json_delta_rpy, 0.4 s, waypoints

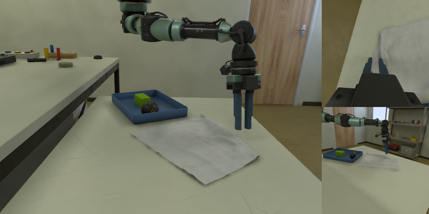R 577 343 767, 19 6 -98, 24 -97 -1, 19. Camera 1189 103 1019, -95 2 -32, 1 100 2

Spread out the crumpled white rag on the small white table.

{"arm": {"position": {"x": 3.0, "y": -2.8, "z": -32.6}, "rotation": {"roll": -0.9, "pitch": 0.7, "yaw": -3.1}}}
